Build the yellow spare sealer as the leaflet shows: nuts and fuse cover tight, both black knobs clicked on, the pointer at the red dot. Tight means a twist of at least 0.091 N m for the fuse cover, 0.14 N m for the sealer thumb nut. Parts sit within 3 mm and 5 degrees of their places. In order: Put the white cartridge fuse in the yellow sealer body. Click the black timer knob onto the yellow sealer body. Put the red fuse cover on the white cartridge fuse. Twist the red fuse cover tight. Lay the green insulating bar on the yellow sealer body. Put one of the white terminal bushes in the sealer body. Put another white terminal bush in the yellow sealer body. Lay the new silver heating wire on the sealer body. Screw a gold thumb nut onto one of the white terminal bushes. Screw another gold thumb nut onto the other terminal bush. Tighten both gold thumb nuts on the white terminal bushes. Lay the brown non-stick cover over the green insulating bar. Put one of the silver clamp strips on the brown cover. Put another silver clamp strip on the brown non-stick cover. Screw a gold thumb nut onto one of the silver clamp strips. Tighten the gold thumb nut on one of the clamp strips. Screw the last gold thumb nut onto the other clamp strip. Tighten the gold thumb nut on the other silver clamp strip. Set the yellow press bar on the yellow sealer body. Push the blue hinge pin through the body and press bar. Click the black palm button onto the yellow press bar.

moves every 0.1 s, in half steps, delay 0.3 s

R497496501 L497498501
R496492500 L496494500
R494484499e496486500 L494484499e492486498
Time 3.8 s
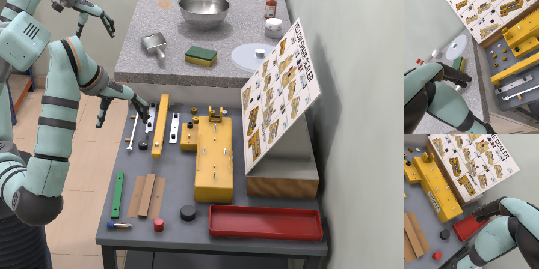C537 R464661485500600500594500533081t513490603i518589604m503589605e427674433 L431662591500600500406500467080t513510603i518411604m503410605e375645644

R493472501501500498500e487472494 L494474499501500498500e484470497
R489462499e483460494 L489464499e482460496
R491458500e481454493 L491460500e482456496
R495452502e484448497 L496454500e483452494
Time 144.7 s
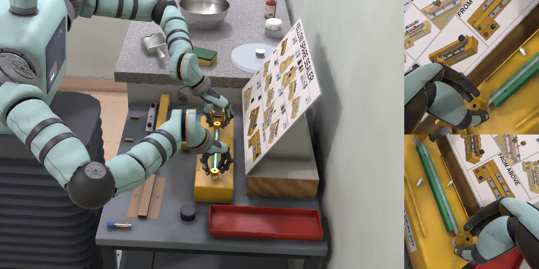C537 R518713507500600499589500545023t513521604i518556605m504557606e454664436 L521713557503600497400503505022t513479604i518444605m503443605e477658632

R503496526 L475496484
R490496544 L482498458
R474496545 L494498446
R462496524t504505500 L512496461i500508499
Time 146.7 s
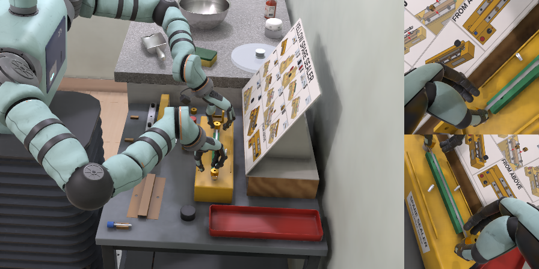C537 R514712508500600501589500545025t513522604i518557606m504562606e453664435 L523712556500600500400500505022t513478604i518444605m503443606e478658629

R509498528i499497499m500499499 L471496477
R489498546i500499500m500501500 L480498458
R473496547 L494498446i500505500
R463494522t504505499 L512498459i500508499
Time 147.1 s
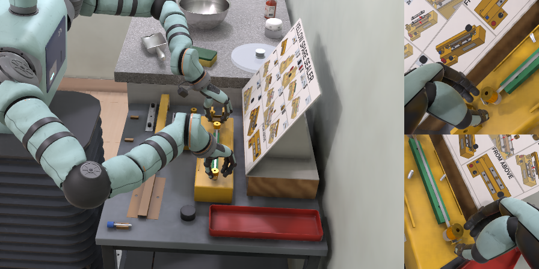C537 R520712503499600500589501545023t513521605i518557606m503556605e453662435 L520712563500600499400500505023t513479605i518443605m503443605e476656636

R462496491 L525496485
R485496466t501501500 L522494519i500501500m501503499
R511498454 L512496545i500499500m500500499
R529500458m499494499 L495498548
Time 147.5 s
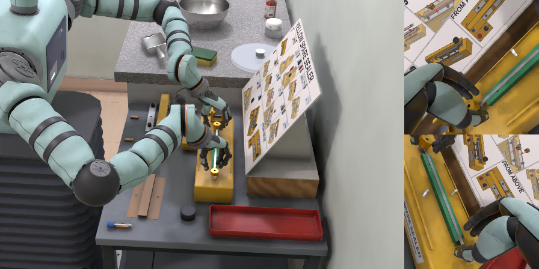C537 R516712511499600500589501545024t512521605i518557606m503557605e455664437 L520713554500600500400500505024t512478604i518443606m503441606e479658628

R535500472m500491498 L484500539m500499500
R526498501i498494499 L475498506
R509498528m500499500 L471498477e508498484
R490496544m500501500 L480498458
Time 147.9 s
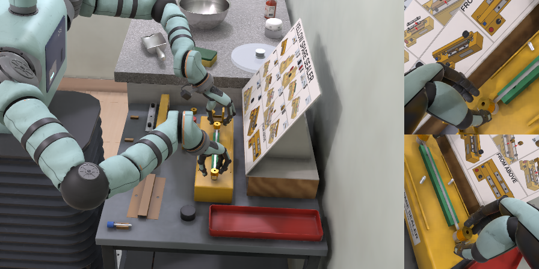C537 R517712504500600500589500545027t513521605i519562606m503560606e452662434 L522712561500600499400500505024t514480605i518443605m503443605e477657634

R474496545 L493496448
R466496521t503506499i501500500 L512496459i501508499m501501500
R466496488 L527496484m501506499
R483494466t500501499 L524494520i500501500
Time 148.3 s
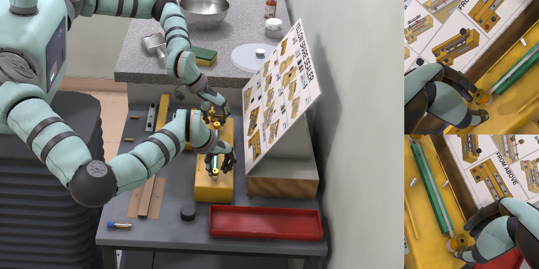C537 R520713508499600500589501545027t510517605i517556605m503556605e455664437 L518713559501600500400501504027t512479605i517436606m503442605e477657632

R508496455 L509496546
R526498459m499493499 L494498550
R535500472m500491498 L485498542
R526500501i498494498m500497499 L474498508
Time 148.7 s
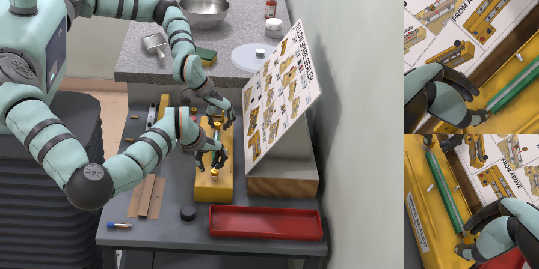C537 R514712508500600501589500545025t513522604i518556605m504563606e453663435 L523712556500600500400500505022t513478604i518444605m503443605e479657629

R509500528i499497500 L471498477
R488498543i499500500m500501500 L480498458
R472496544 L492498446
R462496524t505505501 L512498461i501508499
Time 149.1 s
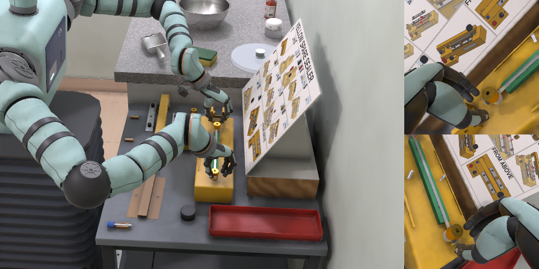C537 R520712503499600500589501545022t513522604i518557605m504556605e453662435 L520712563500600499400500505023t513479605i518443605m503443605e476657636

R464496492t503503500 L527496486
R485496466t501501500i501500500 L522496519i500501500
R510496456 L510498545i500499500e490490535
R529498458m499493499 L494498550
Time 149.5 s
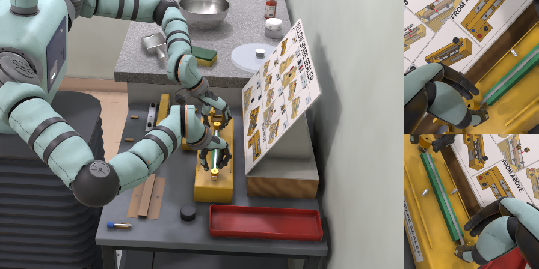C537 R516713511499600500589501545023t512521604i517557605m503557605e455664437 L520713554500600500400500505024t512478605i518443605m503441606e479658628

R535500468m499491498 L485496542
R524500482i498494499 L488496521
Rm500499500
Ri500499500m500501500
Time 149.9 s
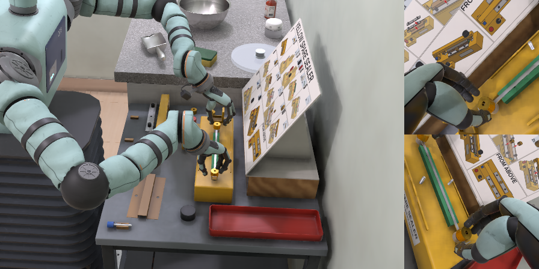C537 R517712504500600500589500545026t513522604i519562606m504559606e452662434 L522712562500600499400500505024t514480605i518443605m503443605e477656634

hold
Ri500501500
L497498501
L497498501
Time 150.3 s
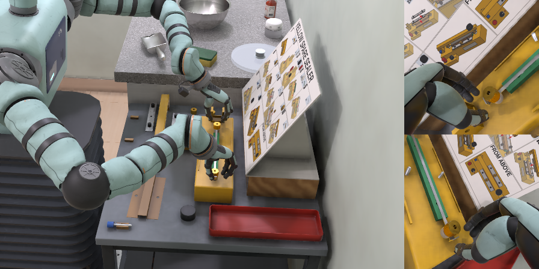C537 R520712501499600500589500545022t513522604i518556605m503556605e452662434 L521712564500600500400500505023t512479605i518443605m503443605e476656637

R499498502 L496498503
hold
L497498501
R497496501
hold
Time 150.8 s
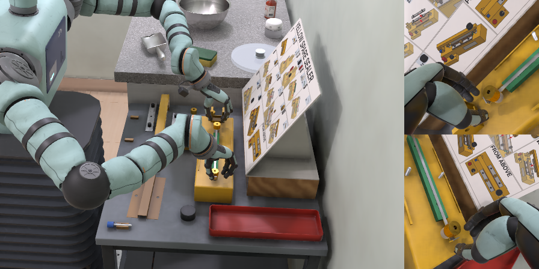C537 R520713501499600500589500545023t513522604i518557605m503557605e452662434 L521713564500600500400500505023t512479605i518443605m503443605e476656637

L500496500
L501496498
R498496510 L494496490
R498496528e518500517 L478496476502500501500
R494496541 L476498462
R481496549499500497500 L489498448
